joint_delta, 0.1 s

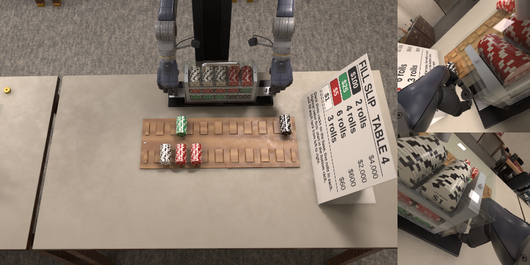R joints 21 -45 -20 121 -10 -41 -6, 276 -143 35, 0 0 -100, 100 1 0, 11, tips 6 28 124, 21 64 125, 7 45 70, -10 41 63, -21 41 56. L joints -24 -42 18 126 4 -49 12, 290 225 60, 0 0 -100, -100 0 0, 13, tips 15 -27 124, 15 -66 125, 6 -45 63, -11 -43 56, -22 -41 51. Torso joints 701. Base. Camera 1061 -5 1303, -43 -3 -90, -1 100 -3

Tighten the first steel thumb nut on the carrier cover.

R501500499501498499501489t512510498i495492498m500500499r500500499l500500500 L500500500500500500500487t501487497i502513496m500500500r500500500l501501500 B500500500
